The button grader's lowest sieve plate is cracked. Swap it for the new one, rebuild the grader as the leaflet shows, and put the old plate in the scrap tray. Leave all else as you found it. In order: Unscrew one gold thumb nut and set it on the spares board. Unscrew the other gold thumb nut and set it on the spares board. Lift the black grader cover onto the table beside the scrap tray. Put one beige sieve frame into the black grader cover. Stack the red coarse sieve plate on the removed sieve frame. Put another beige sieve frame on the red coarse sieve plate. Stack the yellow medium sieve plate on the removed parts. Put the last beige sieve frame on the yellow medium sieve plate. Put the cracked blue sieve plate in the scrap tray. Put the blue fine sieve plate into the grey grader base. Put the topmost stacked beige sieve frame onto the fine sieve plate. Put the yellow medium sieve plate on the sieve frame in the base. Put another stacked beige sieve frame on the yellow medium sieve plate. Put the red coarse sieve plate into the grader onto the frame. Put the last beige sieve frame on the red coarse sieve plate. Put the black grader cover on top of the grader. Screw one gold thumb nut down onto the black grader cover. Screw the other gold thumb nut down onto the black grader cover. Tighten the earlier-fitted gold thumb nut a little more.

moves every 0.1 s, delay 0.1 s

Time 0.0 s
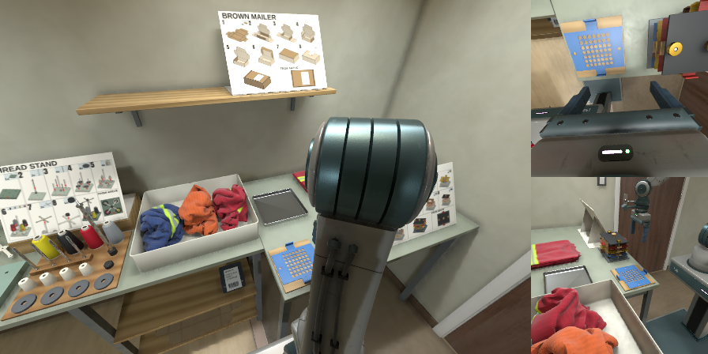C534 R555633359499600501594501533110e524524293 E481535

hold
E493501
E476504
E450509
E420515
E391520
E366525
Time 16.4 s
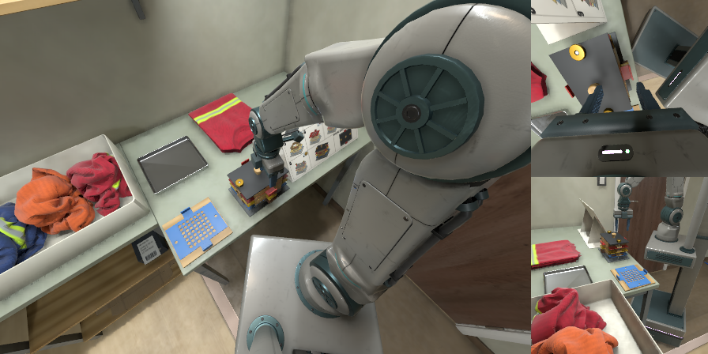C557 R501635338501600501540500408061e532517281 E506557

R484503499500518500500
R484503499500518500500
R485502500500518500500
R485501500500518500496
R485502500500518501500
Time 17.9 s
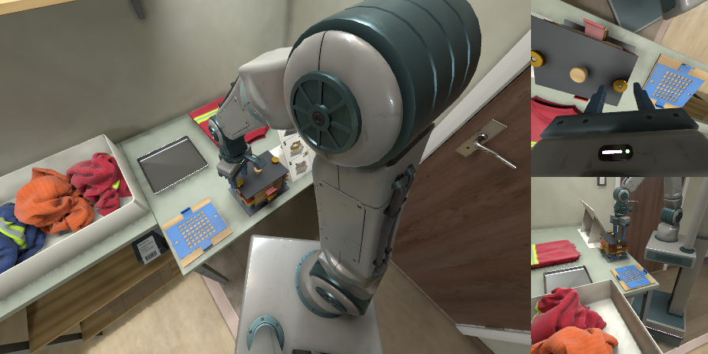C557 R478638338501600500453501412050e519520286 E506557

R499501500500501500495
hold
hold
hold
hold
R501504500500500500497
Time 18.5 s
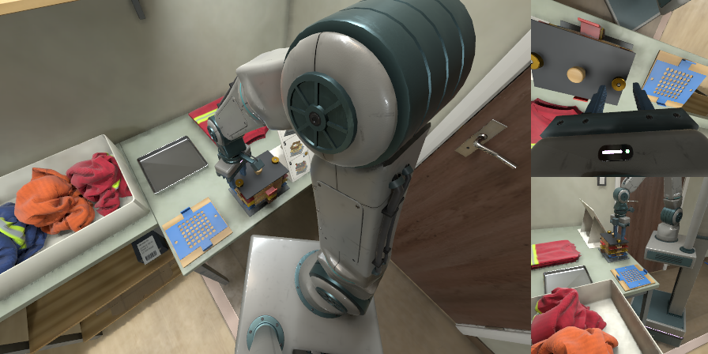C557 R477638338501600500450500413048e518521286 E506557

R502508500500500499495
R502512500
R501512500
R500511501
R500508501
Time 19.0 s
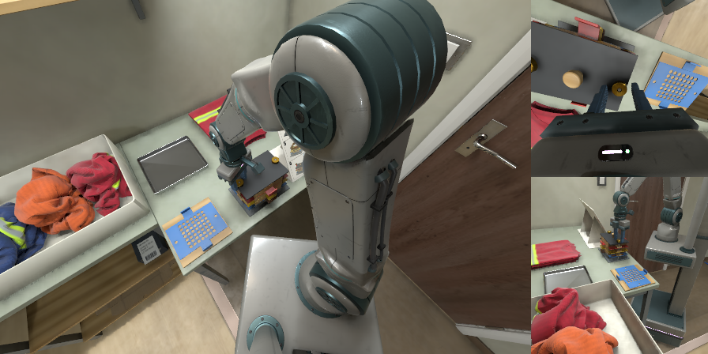C557 R477643338502600500450501413043e516522288 E506557

hold
R500501500
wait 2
R501501499500500500493
hold
R501501499
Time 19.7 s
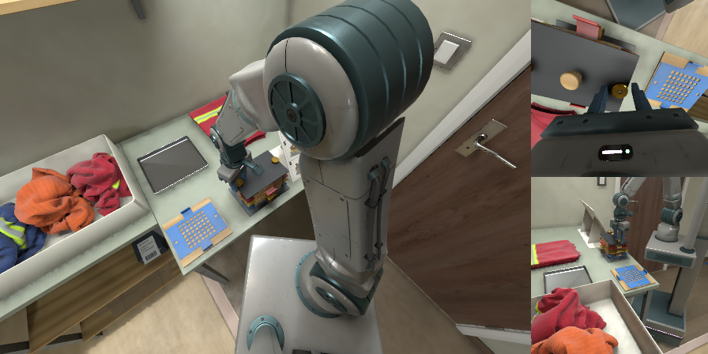C557 R477644338502600500450501413038e515522289 E506557

hold
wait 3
R501501499500499500464
hold
hold
hold
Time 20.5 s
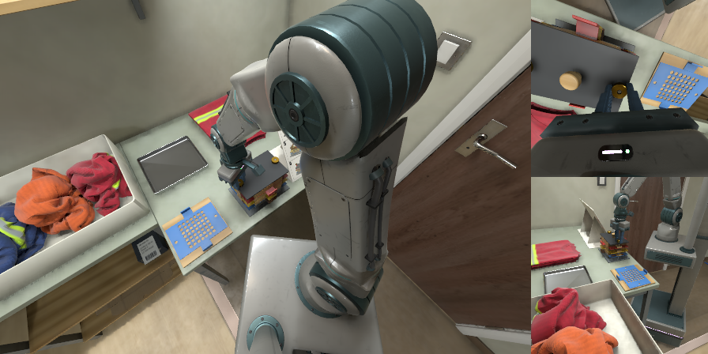C557 R477644338501600500451501413025e515522289 E506557

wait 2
R501501500500490500500
R501501500500478500500
R501501500500463500500
R501501500500452500500
R501501500500447500500
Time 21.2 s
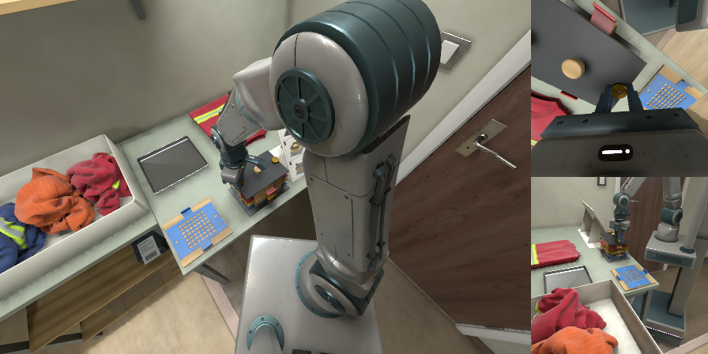C557 R478644337501600501484501401025e516522290 E506557

R501501500500446499500
R500501500500447499500
R500501500500449500500
R500502500500457500500
R500502500500468500500
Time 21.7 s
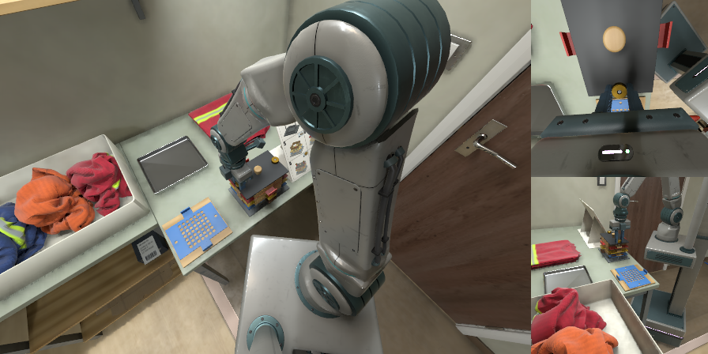C557 R478644337500600501563501422025e519522292 E506557

R500502500500483500500
hold
hold
R500502500500491500500
R500501501500481500500
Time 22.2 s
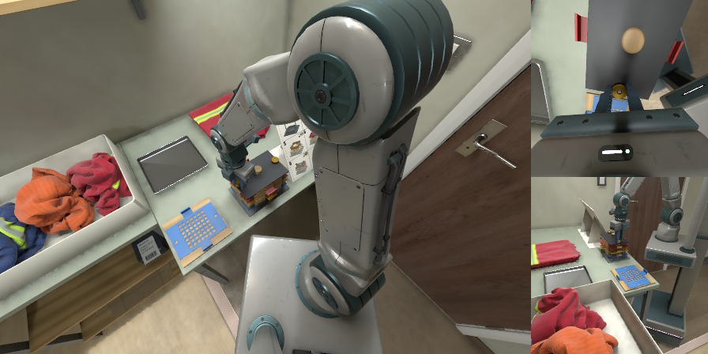C557 R478644337500600502583501444025e520522293 E506557

R500501501500467500500
R500501501500457500500
R499500501500451500500
R499500501500450499500
R499501501500450500500
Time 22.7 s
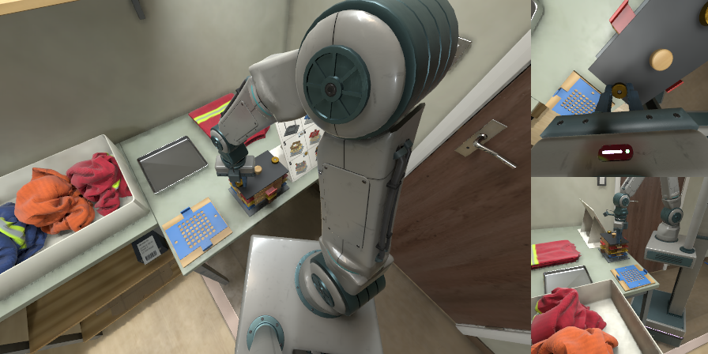C557 R479644337499600501600501509025e522522295 E506557

R499501502500449500500
R499501502500449500500
R499501501500449500500
R499501501500450500500
R499500501500450500500
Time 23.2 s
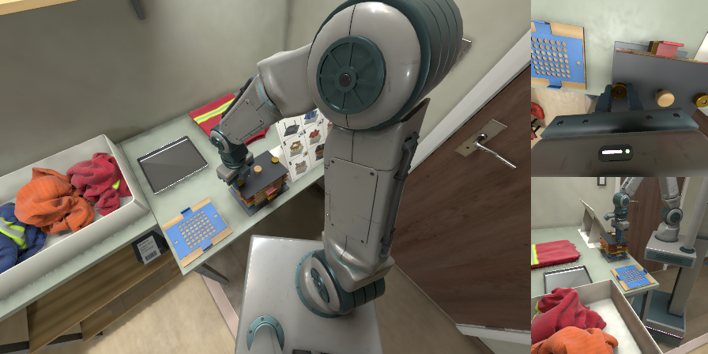C557 R479644338499600500555501583025e525523298 E506557

R499500501500449500500
R499500500500449500500
R499500500500449500500
R499500500500452500500
R499500500500461500500
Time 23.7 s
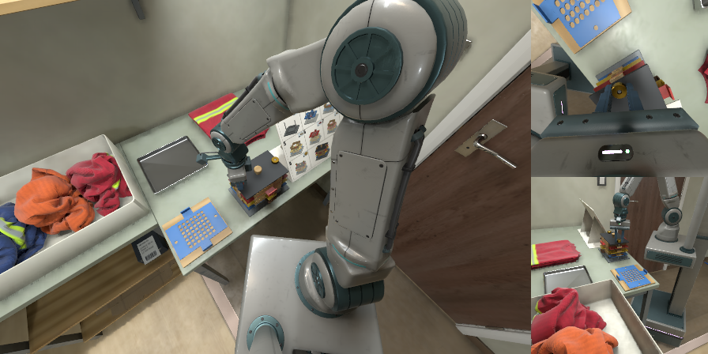C557 R479644339499600499470501595025e529523301 E506557

R499500500500473500500
R499500500500486500500
hold
hold
R499499501500492500500
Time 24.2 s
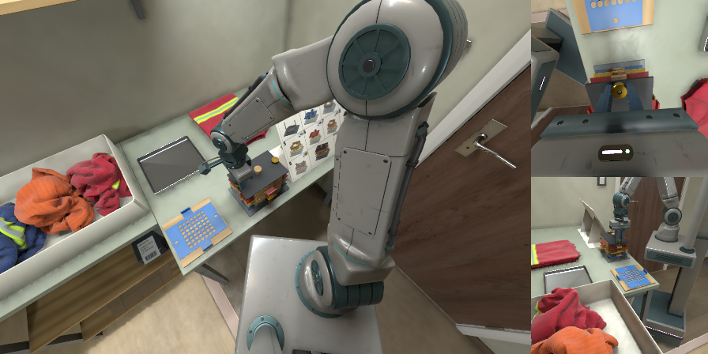C557 R478644339500600499440501580025e531524303 E506557

R499499501500482500500
R499499501500471500500
R499499500500462500500
R499499500500457500500
R499498500500456500500
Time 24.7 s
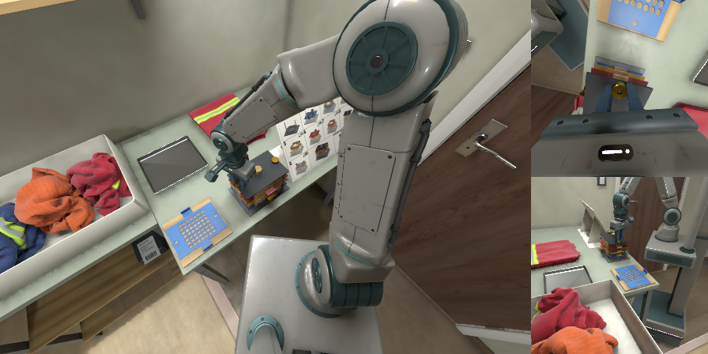C557 R478644339500600499415501552025e533524305 E506557

R499498500500456500500
R499498500500457500500
R499498500500457500500
R500498500500458500500
R500498500500465500500
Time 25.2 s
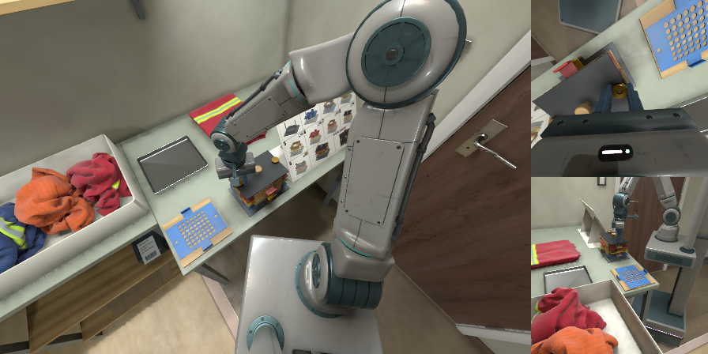C557 R477644338501600499405501469025e538527310 E506557

R500497500500475500500
R500497500500487500500
hold
hold
R500497500500500500514
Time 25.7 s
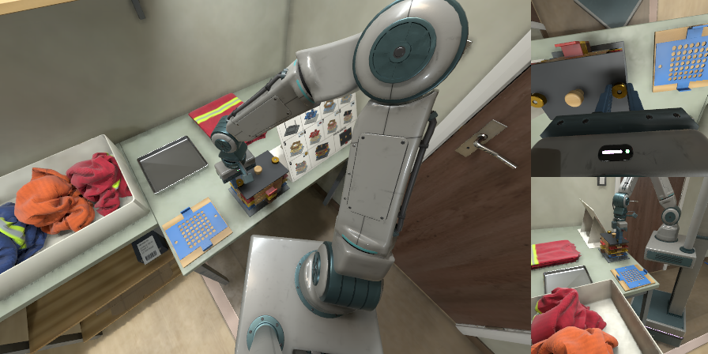C557 R477644338501600499419501442025e542529314 E506557

R500497500500500500513
hold
hold
hold
hold
R500501499500508500500
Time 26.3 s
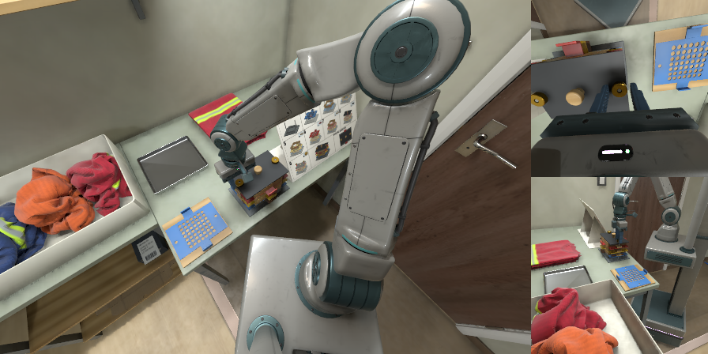C557 R477643338501600499419501442038e542528313 E506557

R500502499500519500500
R501502500500534500500
R501501500500545500500
R500500500500551500500
R500499500500553500500
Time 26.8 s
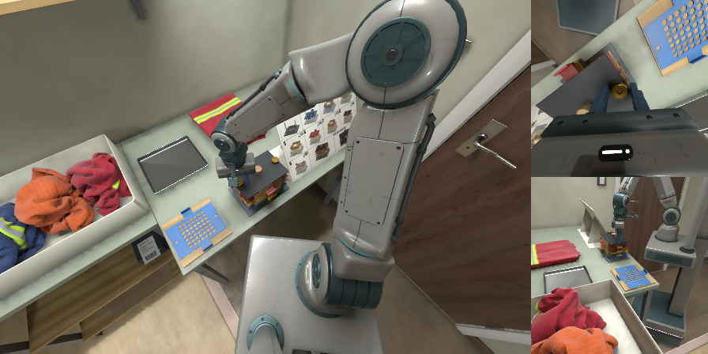C557 R478644338501600499402500482038e538527310 E506557

R500499501501553500500
R500499500500553500500
R500499500500553500500
R500500500500553500500
R500500500500553500500
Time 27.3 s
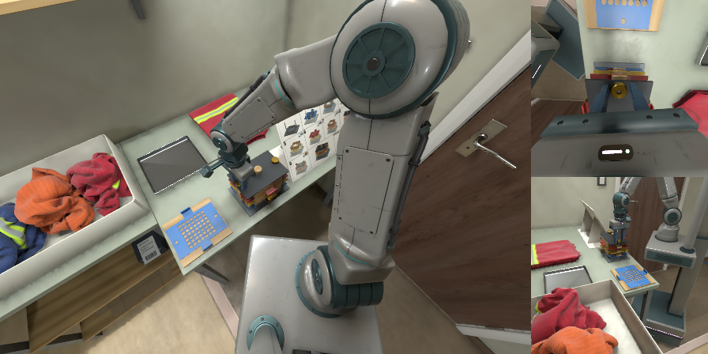C557 R478644339499600499435500576038e532524303 E506557

R499500500500553500500
R500500500500553500500
R500500500500553500500
R501500500500553500500
R501500500500553500500
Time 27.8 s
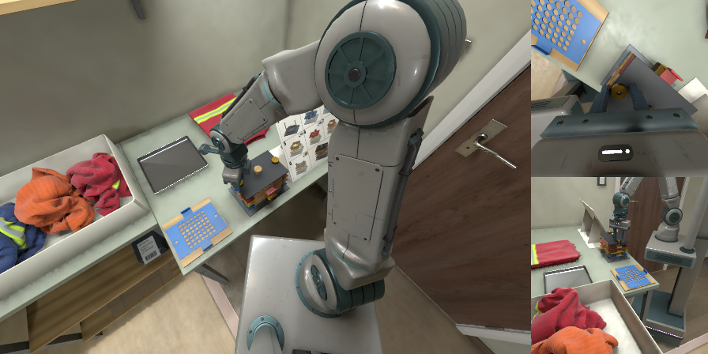C557 R479644339499600500525500597038e527523299 E506557

R500500500500553500500
R500500500500553500500
R500500499500553500500
R500500499500553500500
R500499500500553500500
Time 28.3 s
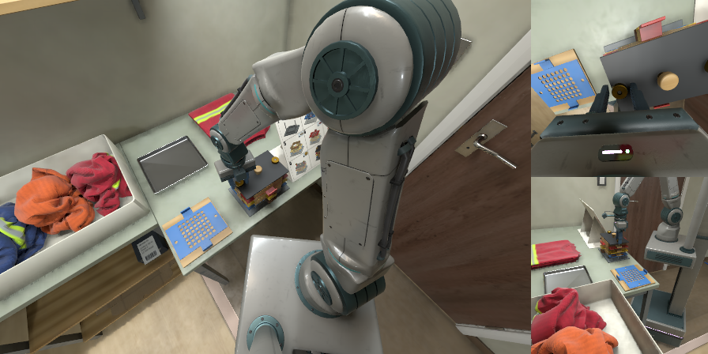C557 R479644338499600501593500536038e523522296 E506557

R500499501500553500500
R500500500500553500500
R500500500501553500500
R500500500501553500500
R500500499500553501500
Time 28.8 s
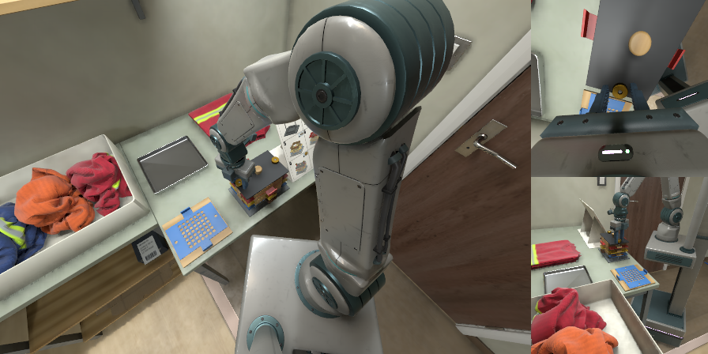C557 R479644337501600502583500445038e520522293 E506557

R501500499500553501500
R501500500500553500500
R500500500500553500500
R499500500500553500500
R500500499500553500500
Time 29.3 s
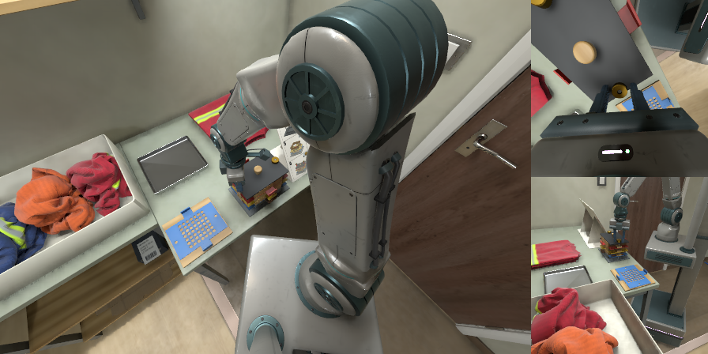C557 R478644337501600501503501400038e518522290 E506557

R500500499500551500500
R500500500500540500500
R500500501500528500500
R500500501501522500500
R500500500500520500500e493500495
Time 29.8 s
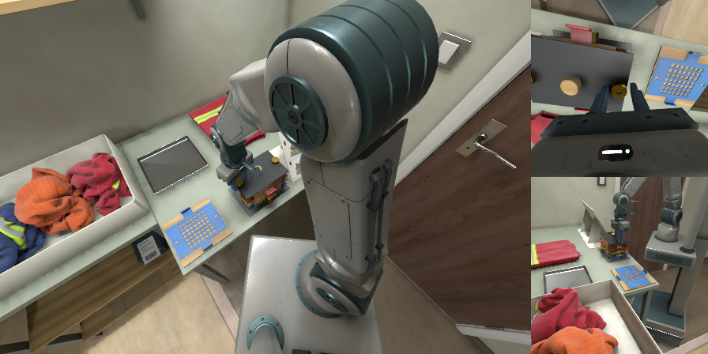C557 R477644338501600500439501420038e515522288 E506557

R501500499500520500500e484502487
R500501500500520500500e475504481
R499501500500520500500e471507478
R500500501500514500500
Re490503492
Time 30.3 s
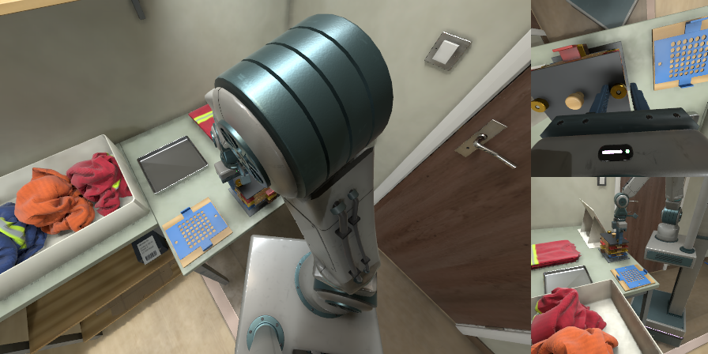C557 R477644338501600499413500450038e506524282 E506557

hold
hold
R500501500500500499462
hold
hold
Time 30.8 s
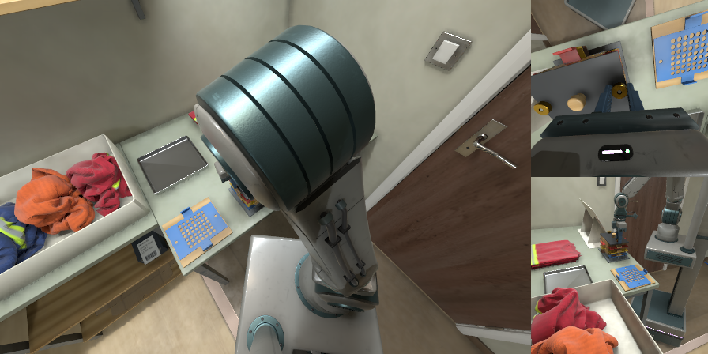C557 R477644338502600499412501452026e503524279 E506557

hold
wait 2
R499500500500492500500e499500498
R499499500500481500500
R500499499500466500500
R500499499500454500500
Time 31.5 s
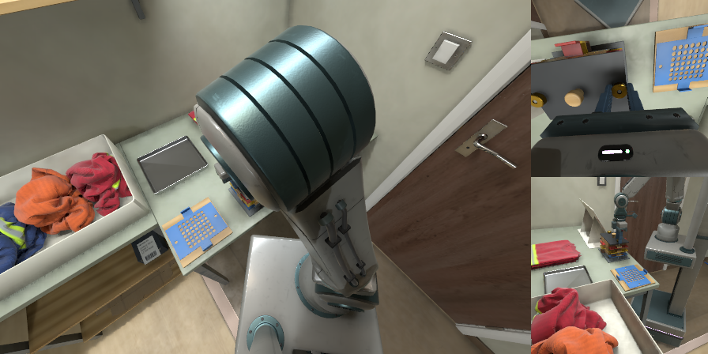C557 R477644338502600500419501442026e503524279 E506557

R500499499500448500500
R500499499500446500500
R501499499500446500500
R501499500500446500500
R501499500500446500500
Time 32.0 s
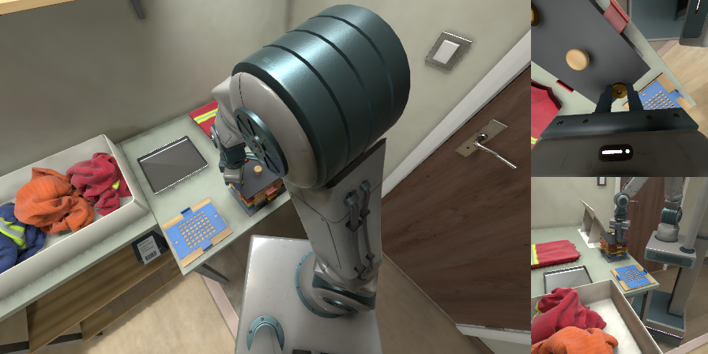C557 R478644337501600501504501400025e509523283 E506557

R501498500500447500500
R501498500500447499500
R501498501500447499500
R501498501500446500500
R501498501500446500500
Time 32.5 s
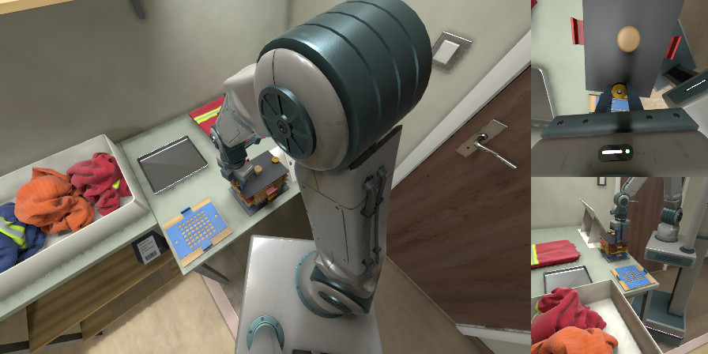C557 R479644337500600502584501446025e513522287 E506557

R501499501500447499500
R501499501500447499500
R500499501500446499500
R500499501500448500500
R500499501500459500500
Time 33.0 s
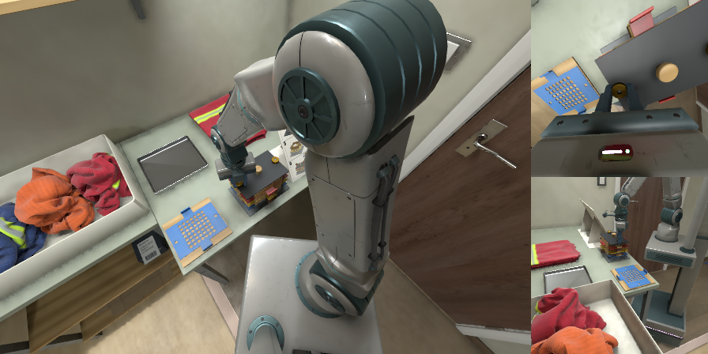C557 R479644338499600501592500538025e517522289 E506557

R499498501500469499500
R498498501500465499500
R498498501500455500500
R498498501500448500500
R498498501500446500500e503499502
